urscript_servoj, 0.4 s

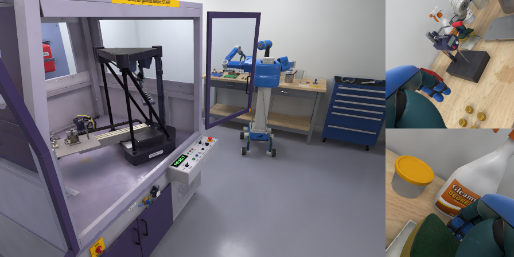R joints 69 54 -67 82 -132 75 -92, 717 -252 251, 8 9 -99, 79 -61 0, 37, tips 16 19 125, 21 71 126, 4 71 126. L joints 35 80 6 118 105 -90 1, 448 279 484, 0 0 -100, -70 72 0, 96, tips 15 9 124, 21 -103 125, 4 -102 125. Torso joints 628. Base. Camera -3221 530 1075, 90 12 -43, 13 -99 -1
servoj([1.2096, 0.9418, -1.1732, 1.4386, -2.2971, 1.3042, -1.6070]) # right
rq_move(156) # right
set_thumb([0.016, 0.019, 0.125]) # right
set_index([0.021, 0.071, 0.126]) # right
set_middle([0.004, 0.071, 0.126]) # right
servoj([0.6193, 1.3965, 0.0981, 2.0588, 1.8322, -1.5675, 0.0114]) # left
rq_move(0) # left
set_thumb([0.015, 0.009, 0.124]) # left
set_index([0.021, -0.103, 0.125]) # left
set_middle([0.004, -0.102, 0.125]) # left
set_torso([0.628])
set_base([0.000, 0.000, 0.0000])

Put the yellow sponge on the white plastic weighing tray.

servoj([1.1993, 0.8850, -1.2030, 1.3756, -2.3268, 1.3002, -1.5905]) # right
rq_move(193) # right
set_thumb([0.016, 0.025, 0.124]) # right
set_index([0.021, 0.068, 0.125]) # right
set_middle([0.004, 0.066, 0.125]) # right
set_thumb([0.015, 0.008, 0.125]) # left
